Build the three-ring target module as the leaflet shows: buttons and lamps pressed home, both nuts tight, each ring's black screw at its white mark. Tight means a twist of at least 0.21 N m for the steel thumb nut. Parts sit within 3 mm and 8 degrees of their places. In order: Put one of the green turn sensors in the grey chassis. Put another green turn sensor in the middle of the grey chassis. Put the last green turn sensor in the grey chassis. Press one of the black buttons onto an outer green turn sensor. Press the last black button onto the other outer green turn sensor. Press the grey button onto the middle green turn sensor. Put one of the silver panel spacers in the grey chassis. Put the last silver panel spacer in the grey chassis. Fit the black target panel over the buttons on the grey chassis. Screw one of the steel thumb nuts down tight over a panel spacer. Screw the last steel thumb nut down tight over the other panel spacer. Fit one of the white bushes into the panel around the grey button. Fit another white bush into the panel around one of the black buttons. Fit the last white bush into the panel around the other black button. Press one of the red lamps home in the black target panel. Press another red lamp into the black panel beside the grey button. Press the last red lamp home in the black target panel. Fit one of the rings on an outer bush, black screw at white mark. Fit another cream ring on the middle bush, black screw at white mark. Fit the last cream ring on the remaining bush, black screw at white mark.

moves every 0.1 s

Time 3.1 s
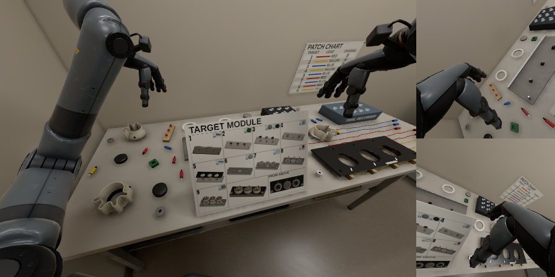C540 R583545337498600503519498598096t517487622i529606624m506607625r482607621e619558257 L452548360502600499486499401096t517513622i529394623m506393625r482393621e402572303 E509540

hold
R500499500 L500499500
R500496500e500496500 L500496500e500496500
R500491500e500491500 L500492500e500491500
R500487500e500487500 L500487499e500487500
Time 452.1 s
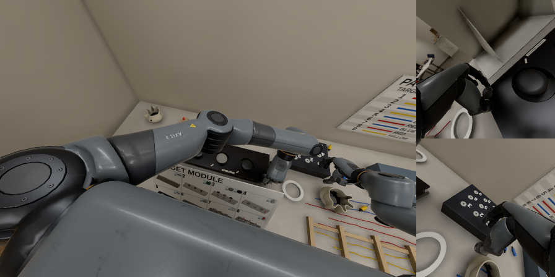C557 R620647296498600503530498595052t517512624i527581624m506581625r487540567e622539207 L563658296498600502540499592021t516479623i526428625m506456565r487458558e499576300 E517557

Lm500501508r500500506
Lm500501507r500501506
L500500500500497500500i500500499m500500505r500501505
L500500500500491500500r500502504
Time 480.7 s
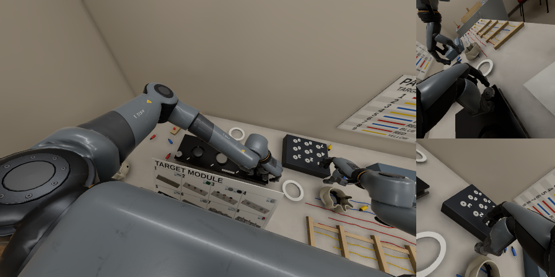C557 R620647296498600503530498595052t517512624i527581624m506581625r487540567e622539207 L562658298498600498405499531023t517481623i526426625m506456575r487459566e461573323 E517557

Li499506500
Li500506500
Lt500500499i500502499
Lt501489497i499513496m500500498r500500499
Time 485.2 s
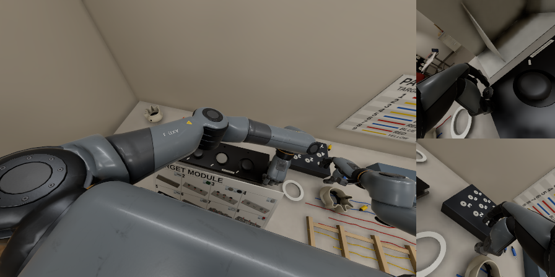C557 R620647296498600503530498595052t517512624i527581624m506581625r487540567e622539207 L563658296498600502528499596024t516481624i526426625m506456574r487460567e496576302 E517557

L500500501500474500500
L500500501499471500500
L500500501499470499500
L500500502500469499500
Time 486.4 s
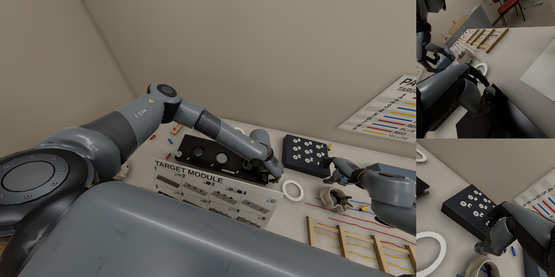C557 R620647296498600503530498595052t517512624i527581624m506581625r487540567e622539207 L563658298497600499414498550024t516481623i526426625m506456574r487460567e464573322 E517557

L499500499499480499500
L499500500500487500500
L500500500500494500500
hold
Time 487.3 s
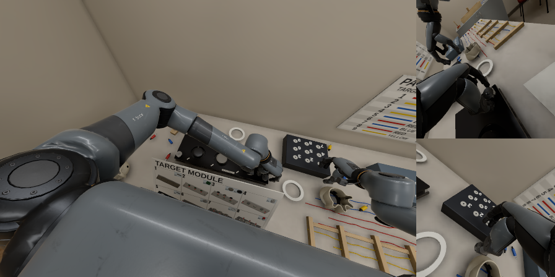C557 R620647296498600503530498595052t517512624i527581624m506581625r487540567e622539207 L562658298498600498405499531019t517478624i526429625m506456574r487460567e459578322 E517557

Lt500496500i500504500
Lt500496500
Lt500501500i500501500
Lt501490498i500508498m500500499r500500499
Lt502477493i498520493m500500497r500500497
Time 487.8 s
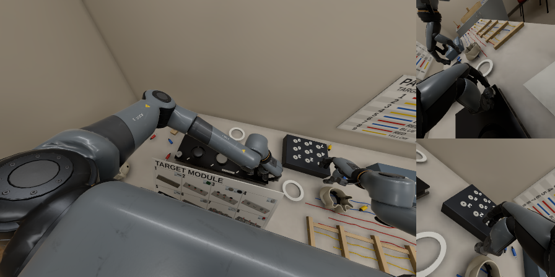C557 R620647296498600503530498595052t517512624i527581624m506581625r487540567e622539207 L562658298498600498405499531015t517476624i525433624m506456574r487459567e459578322 E517557

Lt503468488i498528488
Lt503471489i498526489m500500497r500500497
L500499500500504500500t505472490m500500497r500500497
L501499501500509499500t506474492i498524491m500500497r500500497
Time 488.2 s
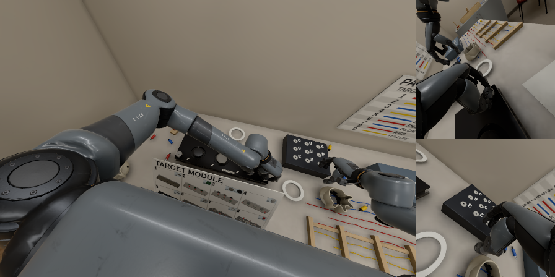C557 R620647296498600503530498595052t517512624i527581624m506581625r487540567e622539207 L562658297498600498406499533011t514473623i525434624m506456570r487459563e460577322 E517557

L501499501501515500500t507477493i498522492m500500497r500500497
L501499501501520500500t506481495i499519494m500500497r500500497
L501500501500523500500t505485496i499516495m500500497
L501500500500524501500t503487497i499513496m500500497r500499497
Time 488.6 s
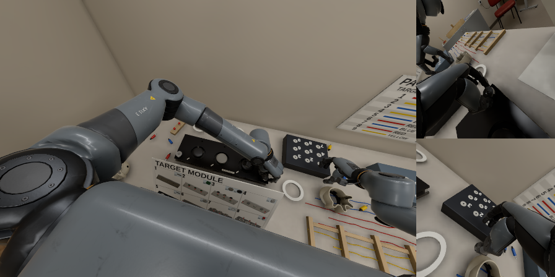C557 R620647296498600503530498595052t517512624i527581624m506581625r487540567e622539207 L563658298498600499418499558009t517471623i525435624m506456567r487459559e467570323 E517557

L500499499500525501500t502490498i499510497m500500497
L500500499500525500500t501492498i499508498m500499498
L500500499499524500500t501493498i499507498r500499499
L500499499499524500500t501494499i499506499
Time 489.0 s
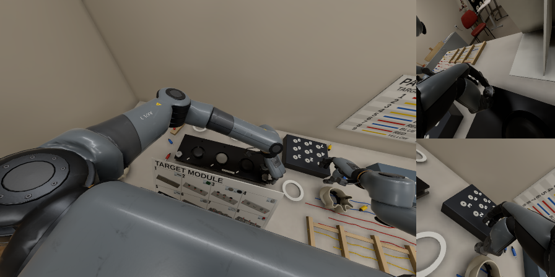C557 R620647296498600503530498595052t517512624i527581624m506581625r487540567e622539207 L563658297498600499445499583010t517471623i525435624m506455564r487458557e472575319 E517557

L500500498500524500500t500495499
L500500498501523501500
L500500498501523501500e524499488
L500500499500524500500t501495499i500505499m500501501r500500501
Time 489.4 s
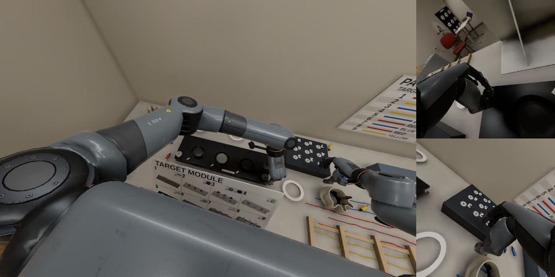C557 R620647296498600503530498595052t517512624i527581624m506581625r487540567e622539207 L563658297497600500478499598011t516472623i525435625m506455564r486458557e481577314 E517557

L500499499500524500500t501497499i500503499m500501503r500501502
L499499499500524500500t501498500i500501500m500501504r500501504
L499500499500524500500t500498500m500500504r500501504
L499500499501523500500m500500504
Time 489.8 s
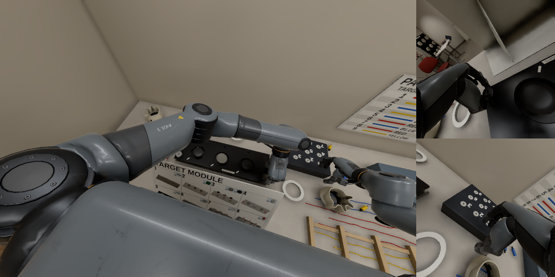C557 R620646296498600503530498595052t517512624i527581624m506581625r487540567e622539207 L563658296498600500515500599011t517473623i525434625m506456568r487459560e491577307 E517557

L500500499501521500500t500498500r500500502
L500500499500516501500i500501500m500500502r500500502
L500500499500510501500t500499500m500500502r500501502e512496489
L500500500501504500500r500501502
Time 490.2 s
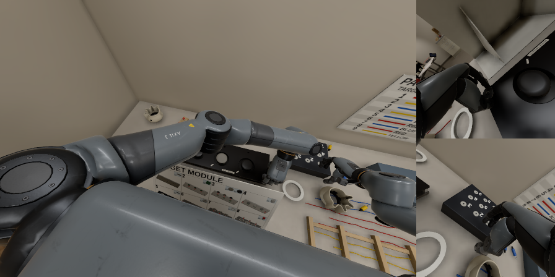C557 R620646296498600503530498595052t517512624i527581624m506581625r487540567e622539207 L563657296498600501539500592012t517473624i525435625m506456571r487459563e498576300 E517557

Lt500498500m500500502
Lr500500501
L499500500500500500500r500500501
Lt500499500
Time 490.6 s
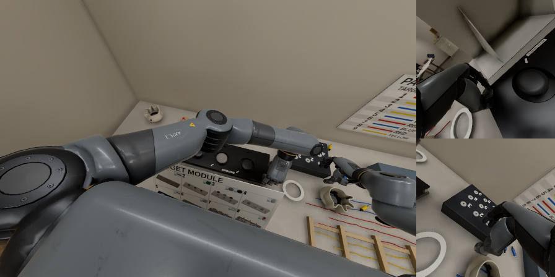C557 R620646296498600503530498595052t517512624i527581624m506581625r487540567e622539207 L563657296498600502540499592012t517473624i525434625m506456573r487460564e498576300 E517557

L500500500t501500500i500499500m500500499r500500499
Lt500501500r500500499
Lt500502500i500498500
Lt500503500i500497500
Lt500504500i500496500
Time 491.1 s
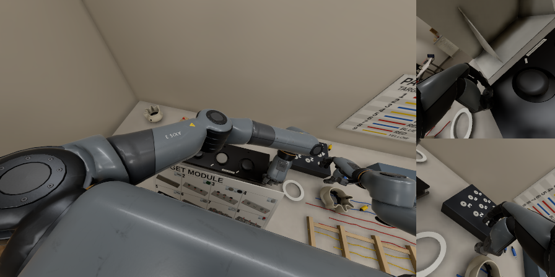C557 R620646296498600503530498595052t517512624i527581624m506581625r487540567e622539207 L563657296498600502540499592014t517475624i525432625m506456572r487460564e498576300 E517557

Lt500507500i501493500m500500501r500500501
Lt500505500i500495500m500500502r500500502
Lm500500503
Lr500500502
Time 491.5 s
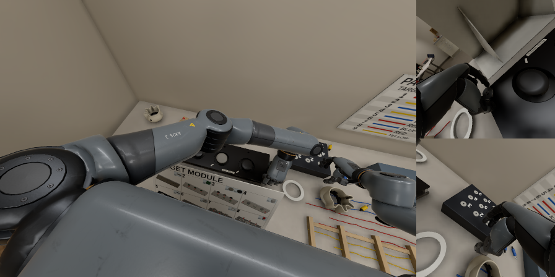C557 R620646296498600503530498595052t517512624i527581624m506581625r487540567e622539207 L563657296498600502539499592023t517481624i526426625m506456574r487460566e498576300 E517557

hold
hold
L500500500500496500500
L500500501500489500500
L500500502500480500500
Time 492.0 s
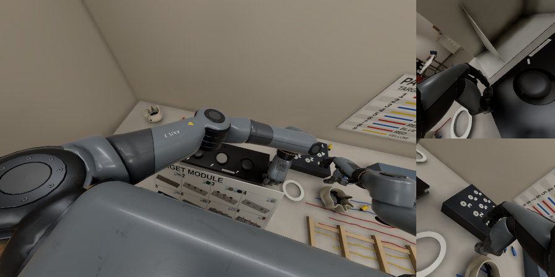C557 R620646296498600503530498595052t517512624i527581624m506581625r487540567e622539207 L563657296498600502532499595024t517481624i526426625m506456575r487460566e496576302 E517557

L499500501500474500500
L499499501500470500500e471499524
L500500501500469499500
L500500501499470499500
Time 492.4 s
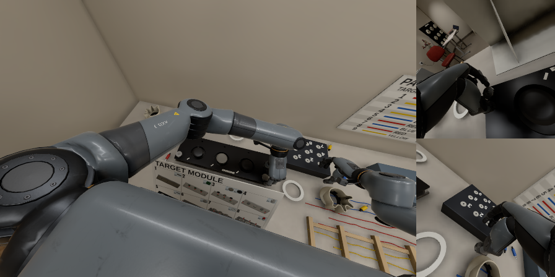C557 R620647296498600503530498595052t517512624i527581624m506581625r487540567e622539207 L563658297497600501489498599024t517481624i526426625m506456575r487460566e485576312 E517557

L500500501499470500500
L500500501500469500500e473494516
L499500501500470499500
L499499502500470499500
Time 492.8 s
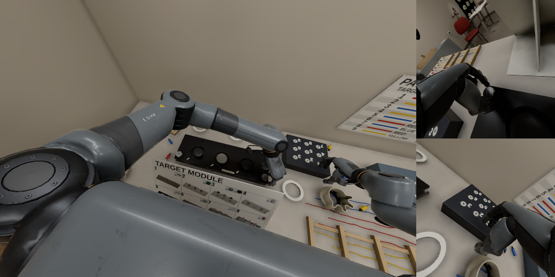C557 R620647296498600503530498595052t517512624i527581624m506581625r487540567e622539207 L563658297497600500446499584024t517481624i526426625m506456575r487460566e473575319 E517557

L499500502500469500500e484484512
L500500501500470500500
L500500500500472499500e488489507
L499500499500475499500e481508503
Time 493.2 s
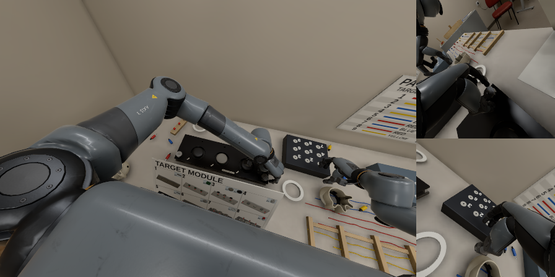C557 R620647296498600503530498595052t517512624i527581624m506581625r487540567e622539207 L563658298497600499415498552024t517481624i526426625m506456575r487460566e467569323 E517557

L498501499499479500500
L499501500500485500500
L500500501500493499500
L500500501500498499500
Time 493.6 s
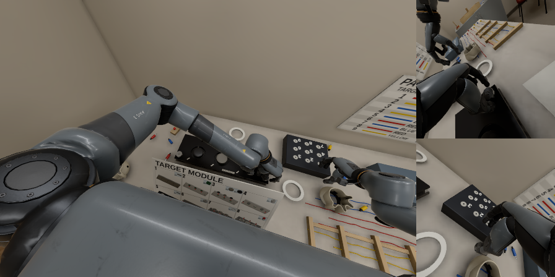C557 R620647296498600503530498595052t517512624i527581624m506581625r487540567e622539207 L562658297498600498405499532024t517481624i526426625m506456575r487460566e461575322 E517557

hold
hold
Lt500493500i499506500
hold
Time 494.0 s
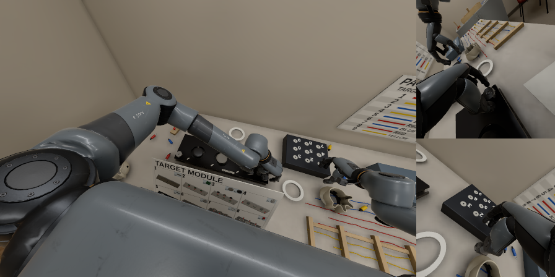C557 R620647296498600503530498595052t517512624i527581624m506581625r487540567e622539207 L562658298499600498405499531022t517480624i526427625m506456575r487460566e460575322 E517557

Lt500493500i499506500
Lt501496499i500504499
Lt501489497i499511497m500500498r500500498
Lt502482495i499516495m500500497r500500497
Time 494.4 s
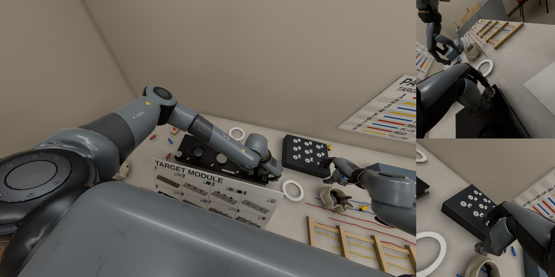C557 R620647296498600503530498595052t517512624i527581624m506581625r487540567e622539207 L562658298499600498405499531013t517474624i525434625m506456574r487460565e460575322 E517557

L500500499500502500500t501483495
L501499499500508500500t502485496m500500497r500500497
L501499499500514500500t502487497i499512496m500500497r500500497
L501500499501519500500t503488498i499511497m500500497
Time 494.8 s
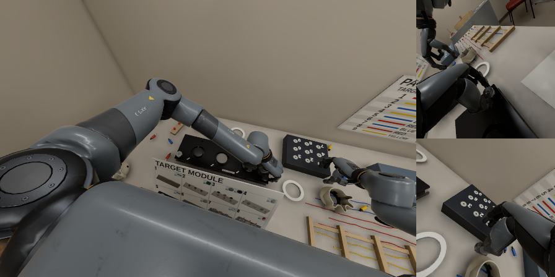C557 R620647296498600503530498595052t517512624i527581624m506581625r487540567e622539207 L562658297498600498411499545011t516473623i525435624m506456570r487460562e464570323 E517557

L501500500501523501500t502490498i499509498m500500497r500500497
L501500500500524501500m500500497
L500499499499524500500t501494499i500505499m500500497r500499497
L500499499499524500500t500496499i500503499m500500497
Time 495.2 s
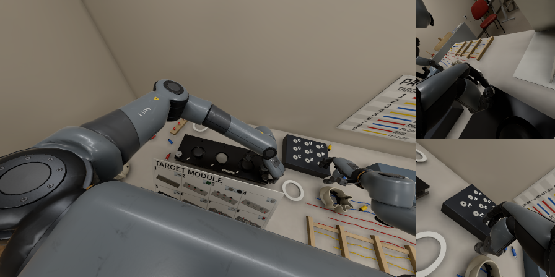C557 R620647296498600503530498595052t517512624i527581624m506581625r487540567e622539207 L563658297498600499433499574010t517472623i525436625m506456566r487459558e470570322 E517557

L500499498500524500500t500497499i500502499m500500499r500498499
L500499498500524500500t500498499i500501499m500500501r500499501
L500500499500524501500t500499500i500501500m500500503r500500503
L500500499500524501500m500500504r500501503
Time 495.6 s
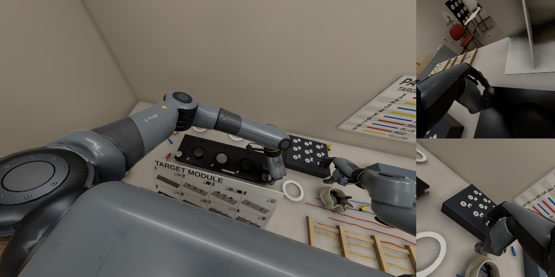C557 R620647296498600503530498595052t517512624i527581624m506581625r487540567e622539207 L563658297498600500459499591011t516473623i525435624m506456567r487458559e476575317 E517557

L500500499500524500500t500495499i499505499e523500488
L499500500501523500500t500496499i500503499m500500501
L499500500501524500500t500495499i500504499
L500500499500524501500t500497499i500503499
